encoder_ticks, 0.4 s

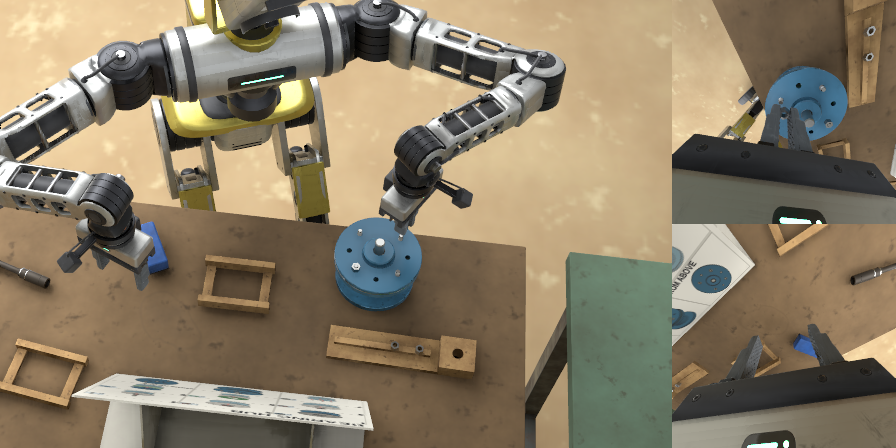R joints 87 68 -64 117 -80 111 -83, 362 -294 961, 0 0 -100, -72 -70 0, 65. L joints 100 49 -84 116 102 -100 104, 377 180 942, 0 0 -100, 59 -81 0, 12. Torso joints 308. Base. Camera 1249 -288 2466, -50 20 -84, 28 96 6
3041,2818,1315,3384,1141,3311,1105,65,3186,2611,1094,3373,3210,915,3235,12,308,0,0,2048

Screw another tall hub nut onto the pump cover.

3042,2818,1315,3384,1141,3311,1105,65,3148,2626,1075,3400,3170,947,3239,0,308,0,0,2048
